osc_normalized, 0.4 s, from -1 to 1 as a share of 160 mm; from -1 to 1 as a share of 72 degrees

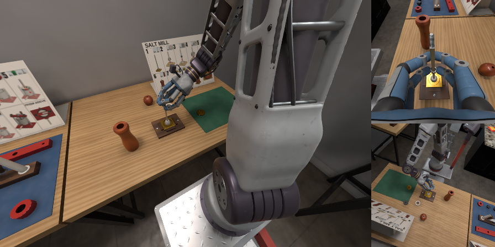R 694 45 148, 0 82 -57, 100 0 0, 0, tips 18 -7 146, 18 6 146, -18 13 147, -18 -12 147. Camera 299 153 483, 57 -31 -76, -48 -88 0

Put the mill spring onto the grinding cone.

[0.001, 0.000, -0.063, 0.000, 0.000, 0.000, 1.00, 0.000, 0.000, 0.000, 0.000, 0.000, 0.000, 0.000, 0.000, 0.000, 0.000, 0.000, 0.000]
